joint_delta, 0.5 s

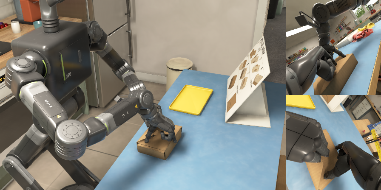R joints 69 27 -81 103 50 -71 45, 457 -19 48, -12 -7 -99, 85 51 -14, 69, tips 16 -10 123, 15 105 124, 6 44 75, -10 40 66, -21 39 60. L joints 13 37 -44 121 17 -23 18, 405 12 64, 46 -49 -74, -51 54 -67, 0, tips 21 -44 81, 17 -47 124, 6 -44 74, -10 -40 66, -22 -38 59. Torso joints 322. Base. Camera 834 -1014 869, -36 79 -50, 92 39 -3

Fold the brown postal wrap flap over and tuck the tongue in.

R498501498501498503499484t499504500i501499501m500499499r500500500l500500500 L483504508523491489503500t500500500i501506498m500499501r500500500l500500500
